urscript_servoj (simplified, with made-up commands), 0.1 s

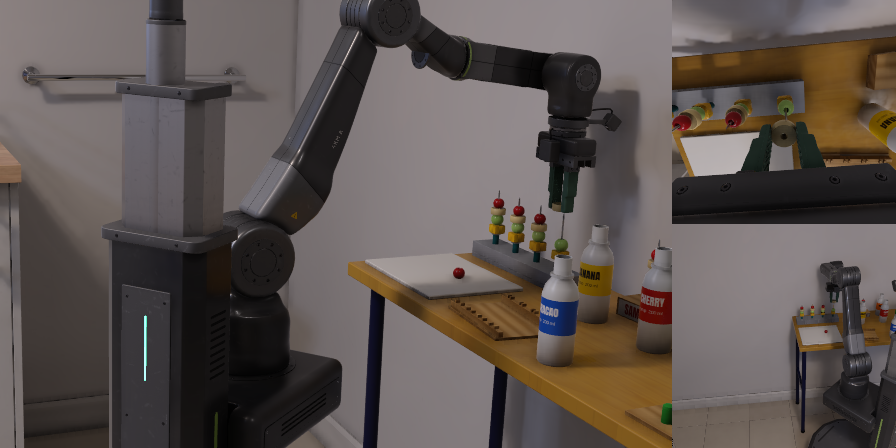R joints 35 37 60 0 83 5, 489 -386 973, 0 0 -100, -64 -77 0, 26. Torso joints 337. Base. Camera -1405 -838 1352, 88 41 -22, 43 -90 4
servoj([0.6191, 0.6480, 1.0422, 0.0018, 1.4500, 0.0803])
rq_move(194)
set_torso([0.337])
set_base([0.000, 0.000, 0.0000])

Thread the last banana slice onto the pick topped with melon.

servoj([0.6210, 0.6592, 1.0256, -0.0053, 1.4559, 0.0863])
rq_move(207)
